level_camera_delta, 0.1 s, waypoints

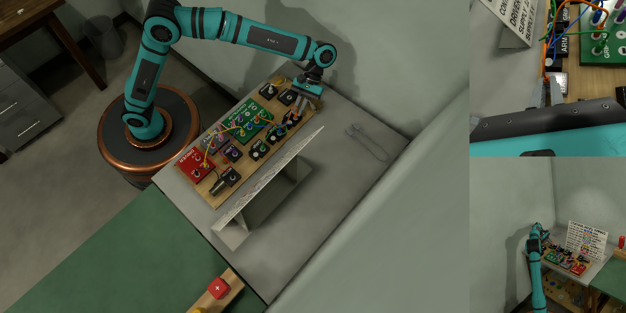R 176 967 643, -34 74 -57, -86 0 51, 11. Camera 1019, -6 90 43, 100 7 0

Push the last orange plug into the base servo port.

R500504500500501500489
